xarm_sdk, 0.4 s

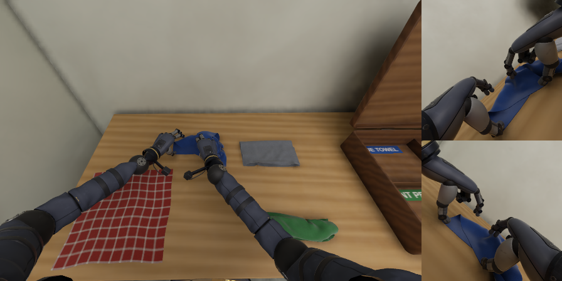R 612 45 35, 57 16 -81, 77 22 59, 57, tips 15 13 124, 24 84 125, 6 84 125, -10 40 66, -21 39 59. L 635 155 39, 54 -29 -79, -69 38 -62, 70, tips 15 -4 123, 23 -89 126, 6 -89 125, -10 -41 66, -22 -39 59. Base. Head 0 50. Camera 126 0 671, 64 0 -77, 0 -100 0
right.set_servo_cartesian([611.9, 45.4, 34.7, 143.6, 0.1, 105.9])
right.set_gripper_position(501)
right.move_thumb(14.6, 12.5, 124.1)
right.move_index(23.9, 83.9, 125.2)
right.move_middle(6.4, 84.4, 125.0)
right.move_ring(-10.2, 39.9, 66.0)
right.move_little(-21.1, 39.5, 59.4)
left.set_servo_cartesian([635.4, 155.4, 39.1, -141.9, 0.4, -118.9])
left.set_gripper_position(617)
left.move_thumb(15.3, -4.1, 122.8)
left.move_index(23.4, -88.6, 125.8)
left.move_middle(5.9, -89.1, 125.3)
left.move_ring(-10.1, -40.5, 65.7)
left.move_little(-21.6, -38.9, 59.1)
base.move(0.0, 0.0, 0.0)
head.move(0.0, 50.0)

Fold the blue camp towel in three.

right.set_servo_cartesian([570.1, 43.4, 32.3, 144.1, 0.0, 105.9])
right.set_gripper_position(550)
right.move_thumb(15.7, 6.8, 124.0)
right.move_index(23.8, 83.8, 125.2)
right.move_middle(6.4, 84.5, 124.9)
right.move_ring(-10.3, 39.8, 66.0)
right.move_little(-21.5, 39.6, 59.0)
left.set_servo_cartesian([633.7, 154.5, 37.0, -141.9, 0.2, -119.0])
left.set_gripper_position(650)
left.move_thumb(15.5, -0.9, 122.7)
left.move_index(23.4, -88.8, 125.8)
left.move_middle(5.9, -89.2, 125.4)
left.move_ring(-10.2, -40.8, 65.4)
left.move_little(-21.4, -38.9, 59.2)
head.move(0.0, 50.1)
